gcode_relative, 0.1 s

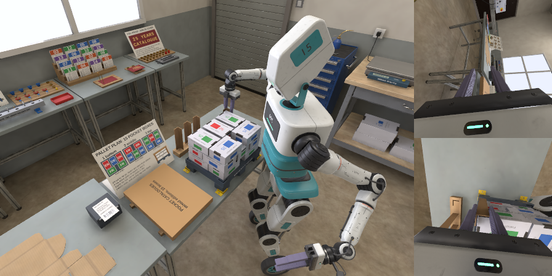R 262 -456 250, 0 0 -100, -70 71 0, 35. L 200 490 155, 98 6 -18, 18 1 98, 46. Base. Camera 506 863 1122, -6 -77 -64, -100 8 0

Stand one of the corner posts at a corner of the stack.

T1 G91 G1 X0.2 Y0.9 Z-2.8 A0.0 B0.0 C0.0 S33.0
